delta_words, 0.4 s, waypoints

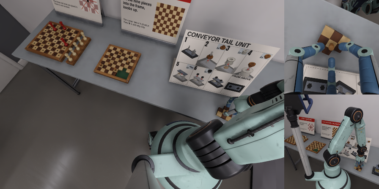R 473 643 157, 0 100 0, -86 0 51, 37, tips 0 -27 146, 23 13 146, -23 14 146. Base. Head -5 69. Camera 695, 0 93 36, 100 0 0

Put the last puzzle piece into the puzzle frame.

R down 20 tipaway 0 close 1t500500500i500500500m500500500 B500500500
